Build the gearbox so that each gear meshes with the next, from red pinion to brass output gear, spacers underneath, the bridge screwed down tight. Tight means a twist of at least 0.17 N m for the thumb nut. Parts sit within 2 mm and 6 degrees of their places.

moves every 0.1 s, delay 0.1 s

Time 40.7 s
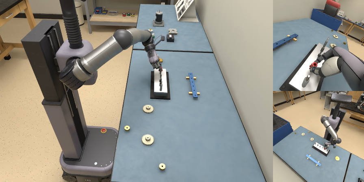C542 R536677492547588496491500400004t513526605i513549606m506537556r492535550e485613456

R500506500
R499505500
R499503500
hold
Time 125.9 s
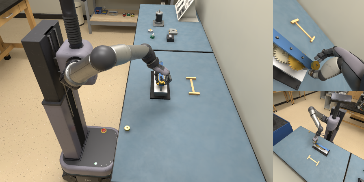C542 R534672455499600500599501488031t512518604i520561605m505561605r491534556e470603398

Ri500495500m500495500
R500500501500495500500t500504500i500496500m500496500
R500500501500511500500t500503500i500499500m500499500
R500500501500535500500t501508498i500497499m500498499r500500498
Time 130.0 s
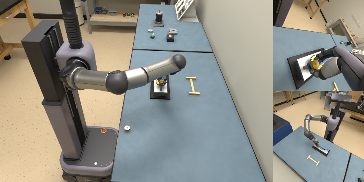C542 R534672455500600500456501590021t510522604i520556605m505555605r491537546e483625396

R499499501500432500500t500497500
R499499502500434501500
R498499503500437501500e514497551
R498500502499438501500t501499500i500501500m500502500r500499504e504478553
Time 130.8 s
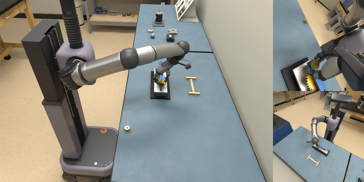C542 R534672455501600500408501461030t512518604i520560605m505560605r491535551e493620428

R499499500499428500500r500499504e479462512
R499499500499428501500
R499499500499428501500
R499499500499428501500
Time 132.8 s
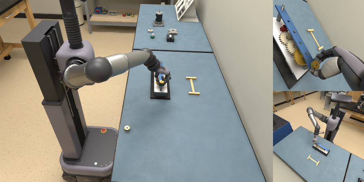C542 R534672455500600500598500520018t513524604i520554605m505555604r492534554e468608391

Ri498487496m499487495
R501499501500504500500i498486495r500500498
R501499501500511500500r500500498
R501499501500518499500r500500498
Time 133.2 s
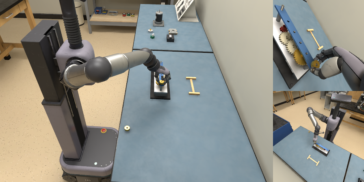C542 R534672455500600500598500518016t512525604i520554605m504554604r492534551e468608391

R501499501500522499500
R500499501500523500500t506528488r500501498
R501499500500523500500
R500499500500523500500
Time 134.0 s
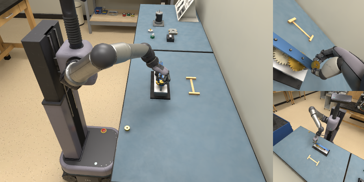C542 R534672455500600500595500468016t508525603i521552605m504555605r491536547e471601403

R500499500499523500500
R500499500499519499500t512528487
R500499500499512500500
R500499500500506500500t514528487i496487495
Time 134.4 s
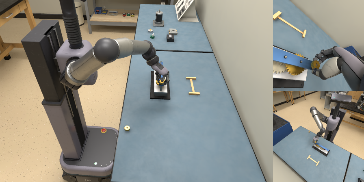C542 R534672455500600500584500446015t507526603i521553605m504554605r491536547e474599409

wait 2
Rt515528487
Rt512522492i498489496m501491496
Rt504508498i499496499m500497499
Rt500499500i500501500m500501500
Rt500498500i500502500m499502500
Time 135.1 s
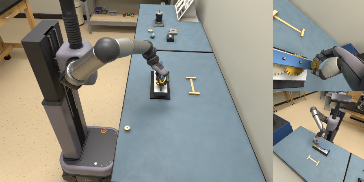C542 R534672455500600500583500444017t506524603i521553605m504554605r491536547e474599411

Rt501498500i500504500m499503500
Rt501497500i500504500m499504500
Rt504494500i500505500m501505500r500499504
Rt505495500i499504500r500498505
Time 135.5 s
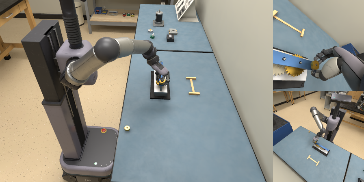C542 R534672455500600500582500443024t507521604i521558605m503558605r492536547e474599411

Rt504497501r500498506
Rt503499501r500499505
hold
Rt501501500
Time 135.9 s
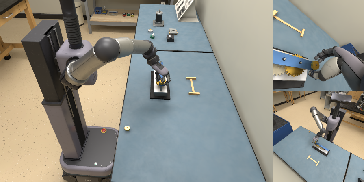C542 R534672455500600500582500443031t512517604i520561605m505561605r492533554e474599411

hold
R500500501
Rm501500500
hold
R500500501
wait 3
R499499500500496500500
R499499500500478500500
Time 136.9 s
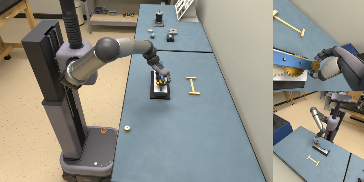C542 R534672455500600500582500443031t512518604i520561605m506561605r492534555e474599411

R499499500500456500500
R499500500500440500500
R499500500500437500500t500504500i500497500m500497500
R499499501500454499500t500511500i500489500m500489500
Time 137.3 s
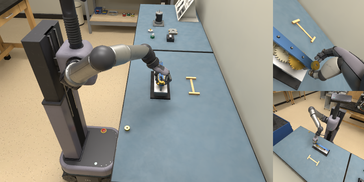C542 R534672455499600500599501489031t512518604i520561605m506561605r492534555e471602401

Rt500505500i500495500m500496500
Rt501507498i500498499m499498499
Rt502518494i499495498m499494497r500500498
Rt503528488i498489496m499489494
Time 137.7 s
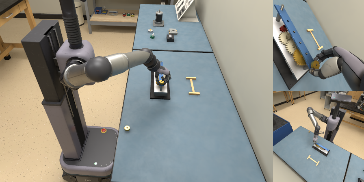C542 R534672455500600499598500520020t513523604i520555605m505556605r492534555e468607392

Rm500488495r500500497
R501499501500500500500t503528489i498487496m500486495
Rt502527489i499487496r500500498
Rr500500498
R501499501500502500500t502528488m499487494r500500498
R501499501500508500500
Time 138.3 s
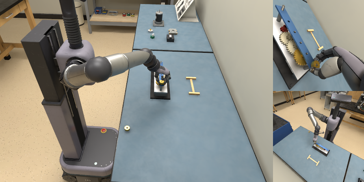C542 R534672455500600500598500520017t513524604i520553604m506554605r492534551e468607392

R501499501500516500500i498489496r500501498
R501499501500522500500
R501499501500525500500
R501499501500526500500r500501499
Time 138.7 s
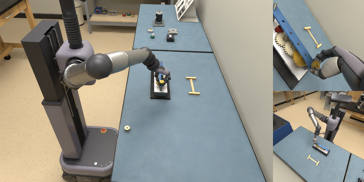C542 R534672455500600500600500506017t511524604i520553604m505555605r492534549e469605394

R501499501500526500500
R501499500500526499500
R501499500499526499500t509528488i498491497r500501499
R501499500499526499500
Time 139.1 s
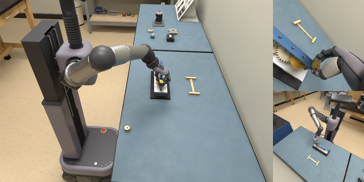C542 R534672456500600500597500477015t507525603i521552604m505555605r492535548e471602401

R501499499499525500500
R501499499500518500500t513527488m499485493
R500499499t515528488
hold
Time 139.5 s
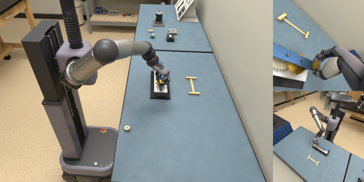C542 R534672456500600500588500453015t504526603i521550604m505555605r492536547e473600409

Rt517528488i497492497
hold
hold
Rt509515496i499495499m500492497
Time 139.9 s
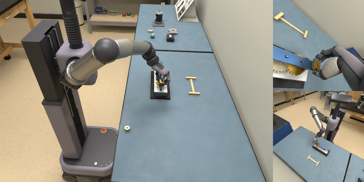C542 R534672456500600500587500450015t505525603i520551604m505555605r492536547e473599409

Rt499500500i501499500m501500500
Rt499499500i500501500m500501500
Rt500498500i500503500m500503500
Rt501497500i500504500m499504500
Rt503494500i500506500m500505500r500499502
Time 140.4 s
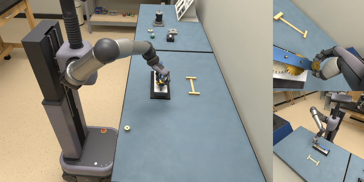C542 R535672455500600500586500450020t504523604i521553605m505557605r492536547e473599409

Rt506494500i499506500m500502500r500498505
Rt506497500m500501500r500498506
Rt505499501i499502501r500499505
Ri500501501r500500504
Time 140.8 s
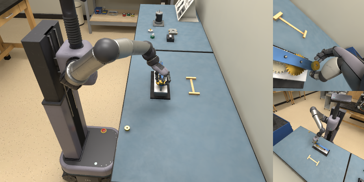C542 R535672455500600500586500449031t509517604i520560605m505561605r492534551e473599409

R500494501
R499486501t501501500
R499474501
R499465501
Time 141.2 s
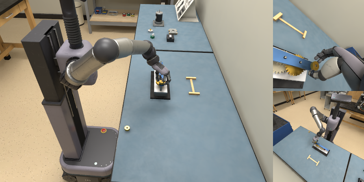C542 R535670455500600500586500450031t512517605i520561606m505561605r492534555e473599409

R499457501
R499451501m501500500
R499453501
R499462501
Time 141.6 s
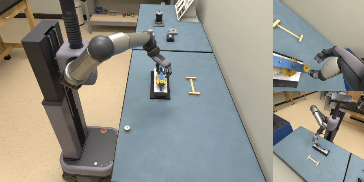C542 R535657455500600500586500449031t512518604i520561606m505561605r492534555e469596408

R499475501
R500487501
hold
hold
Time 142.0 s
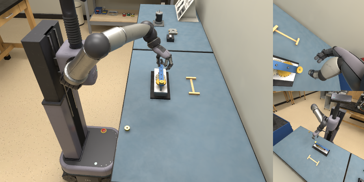C542 R534647455500600500586500450031t512518604i520561606m506561605r492534555e466594408

hold
hold
B500505500
B500515500
B501527500
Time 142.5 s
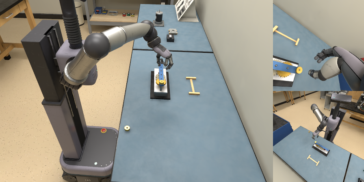C542 R534647455500600500586500450031t512518604i520561606m506561605r492534555e466594409

B501537500
B501545500
B501553499
B501559499
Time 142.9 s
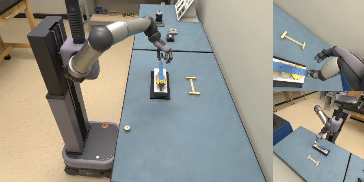C542 R536647471500600500586500450031t512518604i520561606m506561605r492534555e468594424

B501563499
B501565500
B501566500
B501565500
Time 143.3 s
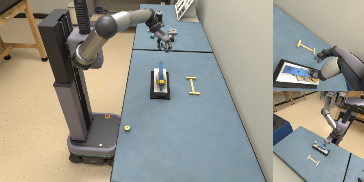C542 R539647498500600500586500449031t512518604i520561606m506561605r492534555e470594451

B501562499
B501557499
B501550500
B501542500
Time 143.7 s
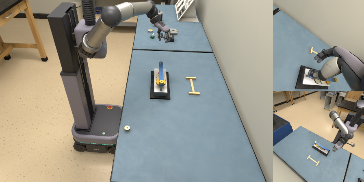C542 R541647525500600500586500449031t512518604i520561606m506561605r492534555e472594478

B501533500
B500523500
B500512500
hold
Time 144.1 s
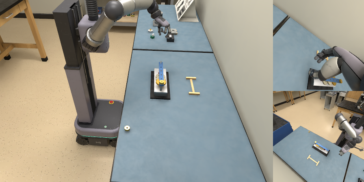C542 R543647541500600500586500449031t512518604i520561606m506561605r492534555e474594493

hold
hold
hold
hold
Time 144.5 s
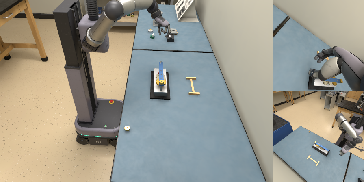C542 R543647540500600500586500449031t512518604i520561606m506561605r492534555e474594494

hold
hold
R496502492500501500500t500497500i500503500m500503500
R493504482500503500500
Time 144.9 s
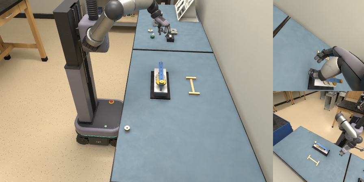C542 R543647541500600500586500449031t512518604i520561606m506561605r492534555e474594494

R487507466500506500500
R482510453500508500500
R479513444500510500500
R477514440500510500500
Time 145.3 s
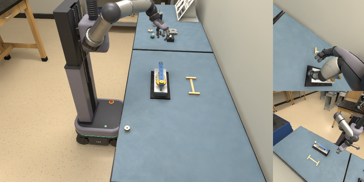C542 R540649533500600500584500446036t512515604i520564606m506564605r492534555e470595487

R477515438500511500500
R477515438500511501500e473532452
R477516438500511501500e475545449
R477516437499511501500e474552451
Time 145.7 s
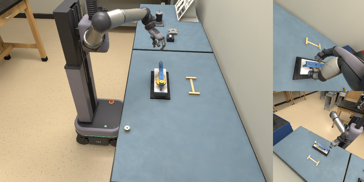C542 R532654510501600501576500435036t512515604i520564606m506564605r492534555e460602471

R477516437499511500500e471557456
R476515437499511500500e468558463
R476515438499511501500e468562469
R477515438499511501500e467565475
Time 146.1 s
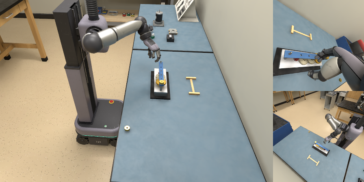C542 R524659488501600501567500426036t512515604i520564606m506564605r492534555e450620456

R477515437499511501500e470565483
R477515436499511501500
R476515436499511501500
R476515436499511500500
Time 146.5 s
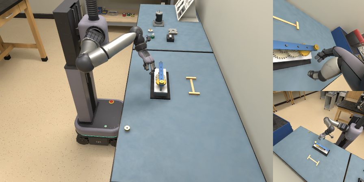C542 R516665467500600501557500418036t512515604i520564606m506564605r492534555e439642449

R476515436499511500500e473542504
R477515436499511500500
R477514436499511501500
R477514436499511501500
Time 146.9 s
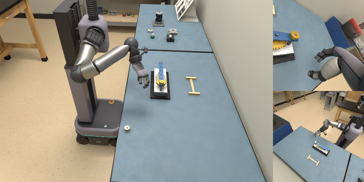C542 R508670445501600501547500412036t512515604i520564606m506564605r492534555e430657450

R477515436500511501500
R476515436499511500500
R477515436499511500500
R477514437499511500500
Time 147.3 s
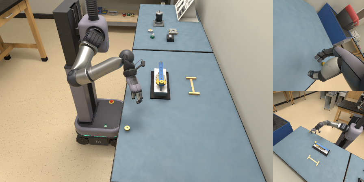C542 R500675424500600501535501406036t512515604i520564606m506564605r492534555e424664452

R479513441499510500500
R481511448499509500500
R486508460499507500500
R490505472499505500500
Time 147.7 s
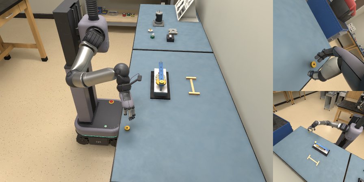C542 R493680403500600501524501403036t512515604i520564606m506564605r492534555e422666452

R495502484499503500500
hold
hold
hold
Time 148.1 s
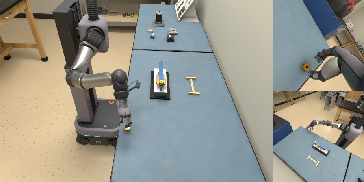C542 R490682396500600500519500402036t512515604i520564606m506564605r492534555e423665452

hold
hold
hold
R501499501
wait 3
R501506501
R501514501
R501519500
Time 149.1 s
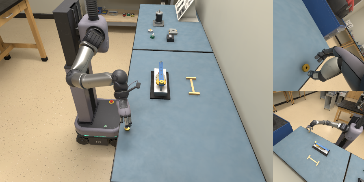C542 R491682396500600500519500402036t512515604i520564606m506564605r492534555e423665452

R500520500
R500519500
R500517501
R500515501
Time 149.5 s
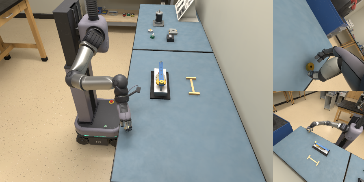C542 R491689395500600500519500402036t512515604i520564606m506564605r492534555e422666453

R500513501t500505500i500495500m500496500
Ri500494500m500495500
R500504501t500505500i500494500
Rt500504500i500494500m500495500
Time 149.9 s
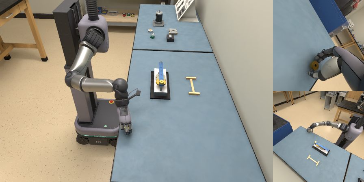C542 R491693395500600500519500402030t512518604i520560606m506561605r492534555e421667453

Rt500504500i500494500m500495500
Rt500504500i500494500m500495500
Rt500499500i500498499m500495500
Rt500502500i499497499m500499500
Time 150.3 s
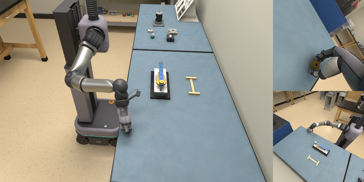C542 R491694395500600500519500402021t512521605i520554606m506555605r492534555e421668453

Rt501508498i499495499m499498499r500500499
Rt501514496i499494498m499497498r500500497
Rt501511498i499495499m500497499
R500494501t501510498i499494498m500496499
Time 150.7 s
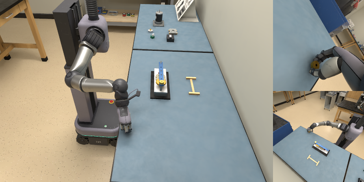C542 R491694395500600500519500402019t512522604i520553606m505554605r492534554e421668453

R500486501i499493498r500500498
R503478507500499500500t501509498r500500498
R508475516500496500500
R514476530500493500500r500500498e504500499
